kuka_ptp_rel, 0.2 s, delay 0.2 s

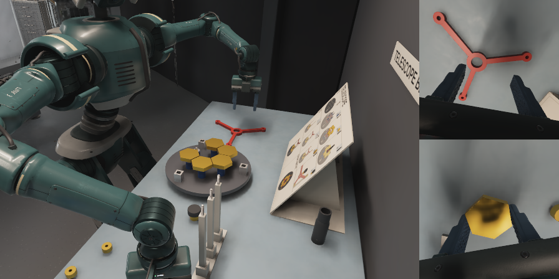R joints 97 71 -124 91 -89 63 -100, 426 -456 820, 0 -1 -100, -88 -48 1, 58. L joints 102 69 -112 115 -90 78 -35, 398 319 911, 0 0 -100, 98 18 0, 69. Torso joints 385. Base. Camera 622 -753 1382, -28 82 -50, 94 33 1

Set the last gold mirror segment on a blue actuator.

R: PTP_REL {A1 2.58, A2 2.52, A3 0.80, A4 3.53, A5 -1.13, A6 3.28, A7 2.92}
R: GRIP(47.1)
L: PTP_REL {A1 0.03, A2 0.12, A3 0.00, A4 0.12, A5 -0.04, A6 0.01, A7 0.01}
